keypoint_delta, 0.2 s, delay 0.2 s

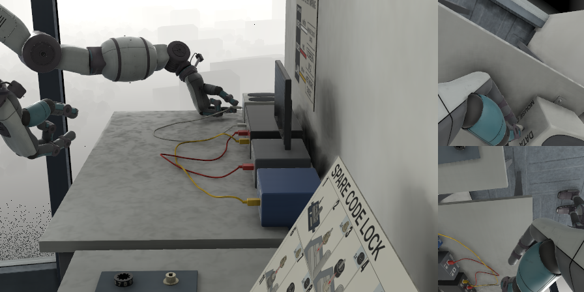R -296 337 1184, 59 9 80, -19 98 3, 12, tips 22 35 153, 23 81 155, 9 55 92. L 36 514 2007, 87 16 -46, 18 -98 0, 0, tips 24 -44 154, 25 -67 156, 9 -55 79. Base. Camera 556, 0 31 95, 100 1 0

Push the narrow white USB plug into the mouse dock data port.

R500500500501496500500505500t500500500i500501500m500500500 L505500499501496501499505501t503473490i505528488m500499500 B500500500
